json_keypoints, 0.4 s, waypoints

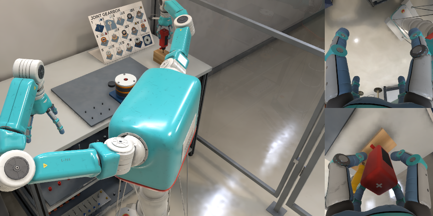R 255 -815 1041, -1 -2 -100, -45 -89 2, 62, tips 0 -37 123, 37 0 123, 0 38 123, -37 0 123. L 321 270 1201, 0 0 -100, 0 -100 0, 126, tips 0 73 123, 73 0 123, 0 -73 123, -73 0 123. Base. Camera -266 888 1947, 21 -74 -64, -94 -33 6
{"right": {"points": [255.4, -813.5, 1161.1, 272.9, -779.0, 1040.4, 236.3, -851.9, 1041.9], "thumb": [0.0, -37.2, 122.7], "index": [37.3, 0.0, 122.9], "middle": [0.0, 37.8, 123.1], "ring": [-37.4, 0.0, 122.6]}, "left": {"points": [321.6, 269.6, 1321.4, 321.5, 196.5, 1201.4, 321.4, 342.6, 1201.4], "thumb": [0.0, 72.7, 123.1], "index": [72.8, 0.0, 123.1], "middle": [0.0, -72.8, 123.1], "ring": [-72.8, 0.0, 123.1]}, "base": [0.0, 0.0, 0.000]}

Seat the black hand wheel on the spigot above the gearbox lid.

{"right": {"points": [261.3, -798.2, 1218.6, 279.2, -763.8, 1097.9, 242.2, -836.6, 1099.3], "thumb": [0.0, -37.3, 122.6], "index": [37.8, 0.0, 122.4], "middle": [0.0, 37.8, 122.6], "ring": [-38.3, 0.0, 122.5]}, "left": {"points": [321.5, 269.9, 1321.4, 321.4, 196.8, 1201.4, 321.3, 342.9, 1201.3]}}
